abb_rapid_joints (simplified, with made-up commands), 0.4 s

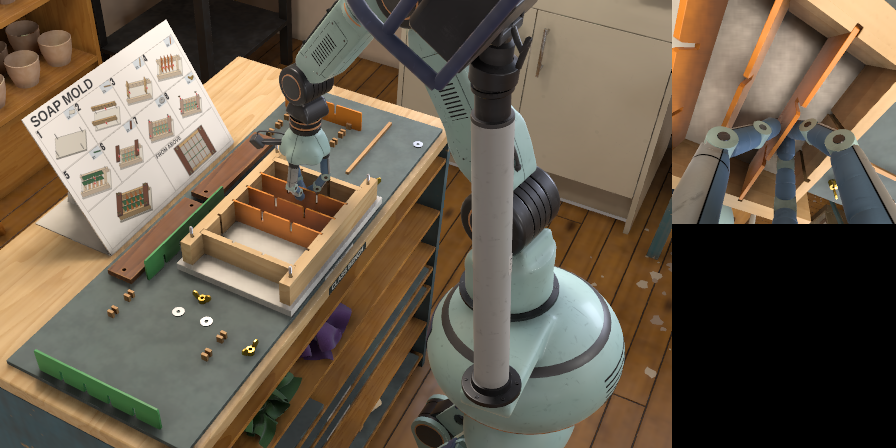R joints 12 19 118 5 34 74, 405 -83 71, 3 2 -100, -1 -100 -2, 5, tips 0 -12 147, 8 6 146, -7 6 146. Torso joints 280. Base. Camera -285 1069 1168, 35 -66 -66, -88 -48 1
MoveAbsJ [12.0,19.3,118.2,5.2,33.9,74.3], v10, fine, tool0;
g_MoveTo 5.0;
Set_thumb [0.0,-12.3,146.7];
Set_index [7.6,6.2,146.4];
Set_middle [-7.1,6.2,145.7];
Set_torso [280.0];
Set_base [0.0,0.0,0.0];

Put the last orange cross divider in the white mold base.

MoveAbsJ [12.0,19.2,118.2,5.2,34.0,74.4], v10, fine, tool0;
g_MoveTo 21.1;
Set_thumb [0.0,-18.1,147.0];
Set_index [16.1,9.7,146.3];
Set_middle [-16.5,9.5,146.4];
